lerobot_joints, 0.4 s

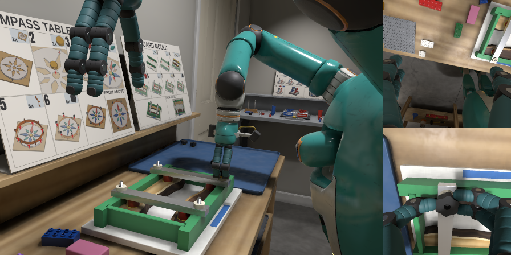R joints 127 52 -105 123 105 -62 3, 362 -72 945, 0 0 -100, 7 100 0, 21, tips 0 -21 129, 12 16 130, -12 17 130. L joints 118 80 -68 83 -71 116 -54, 470 337 1199, 0 0 -100, 0 -100 0, 126, tips 0 75 145, 12 -74 147, -12 -74 147. Torso joints 455. Base. Camera 298 702 1218, 19 -96 -19, -98 -20 5
{"right_j1.pos": 126.7, "right_j2.pos": 51.7, "right_j3.pos": -105.0, "right_j4.pos": 122.8, "right_j5.pos": 104.7, "right_j6.pos": -62.3, "right_j7.pos": 3.0, "right_grip.pos": 16, "right_thumb_x.pos": 0.0, "right_thumb_y.pos": -21.0, "right_thumb_z.pos": 129.1, "right_index_x.pos": 11.5, "right_index_y.pos": 16.1, "right_index_z.pos": 129.9, "right_middle_x.pos": -11.5, "right_middle_y.pos": 17.5, "right_middle_z.pos": 130.5, "left_j1.pos": 117.7, "left_j2.pos": 79.7, "left_j3.pos": -67.7, "left_j4.pos": 83.4, "left_j5.pos": -70.8, "left_j6.pos": 115.6, "left_j7.pos": -54.1, "left_grip.pos": 100, "left_thumb_x.pos": 0.0, "left_thumb_y.pos": 75.1, "left_thumb_z.pos": 145.5, "left_index_x.pos": 11.5, "left_index_y.pos": -74.1, "left_index_z.pos": 146.5, "left_middle_x.pos": -11.5, "left_middle_y.pos": -74.1, "left_middle_z.pos": 146.5, "t1.pos": 455.3, "forward.pos": 0.0, "left.pos": 0.0, "turn_left.pos": 0.0}

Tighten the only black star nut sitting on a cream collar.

{"right_j1.pos": 126.9, "right_j2.pos": 51.6, "right_j3.pos": -105.2, "right_j4.pos": 122.8, "right_j5.pos": 104.8, "right_j6.pos": -62.2, "right_j7.pos": 6.8, "right_grip.pos": 5, "right_thumb_x.pos": 0.0, "right_thumb_y.pos": -9.1, "right_thumb_z.pos": 123.1, "right_index_x.pos": 11.5, "right_index_y.pos": 8.4, "right_index_z.pos": 126.1, "right_middle_x.pos": -11.5, "right_middle_y.pos": 6.9, "right_middle_z.pos": 125.6, "left_j1.pos": 117.7, "left_j2.pos": 79.7, "left_j3.pos": -67.7, "left_j4.pos": 83.4, "left_j5.pos": -70.8, "left_j6.pos": 115.6, "left_j7.pos": -54.1, "left_grip.pos": 100, "left_thumb_x.pos": 0.0, "left_thumb_y.pos": 75.1, "left_thumb_z.pos": 145.4, "left_index_x.pos": 11.5, "left_index_y.pos": -74.1, "left_index_z.pos": 146.5, "left_middle_x.pos": -11.5, "left_middle_y.pos": -74.1, "left_middle_z.pos": 146.5, "t1.pos": 455.3, "forward.pos": -0.1, "left.pos": -0.2, "turn_left.pos": 0.0}
